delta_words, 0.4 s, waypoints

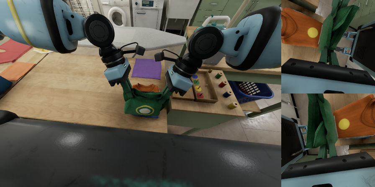R 83 318 179, -36 89 -29, 9 34 94, 8. L -39 305 197, 31 88 -35, -9 -34 -94, 8. Base. Head 6 57. Camera 1326, 0 84 54, 100 0 0

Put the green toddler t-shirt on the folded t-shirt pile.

R right 13 down 62 away 98 tipnear 18 tipleft 2 close 3 L right 14 down 69 away 102 tipnear 17 tipleft 2 close 3
